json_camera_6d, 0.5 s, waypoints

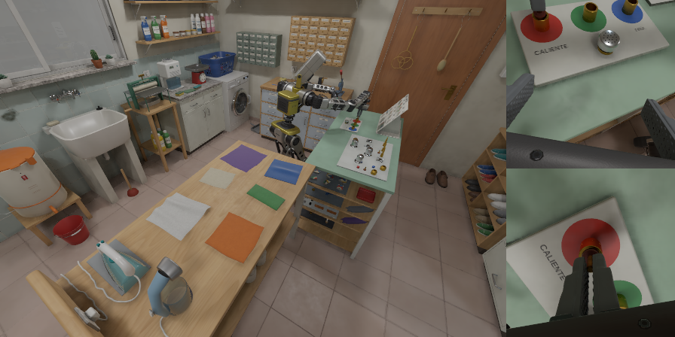R 1024 -512 2048, -1 78 62, 73 43 -53, 7. L 867 -598 2104, 33 93 -15, -90 27 -34, 110. Base. Camera 1797, 1 -78 -63
{"right": {"position": [1.024, -0.512, 2.048], "rotation": [0.681, -0.454, 0.574, 0.732, 0.430, -0.529], "gripper": 0.007}, "left": {"position": [0.867, -0.598, 2.104], "rotation": [0.278, -0.250, -0.928, -0.900, 0.268, -0.342], "gripper": 0.110}, "base": [0.000, 0.000, 0.000]}

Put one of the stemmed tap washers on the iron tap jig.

{"right": {"position": [1.022, -0.506, 2.051], "rotation": [0.681, -0.454, 0.574, 0.732, 0.430, -0.528], "gripper": 0.004}, "left": {"position": [0.867, -0.598, 2.104], "rotation": [0.278, -0.250, -0.928, -0.900, 0.269, -0.342], "gripper": 0.110}, "base": [0.000, 0.000, 0.000]}
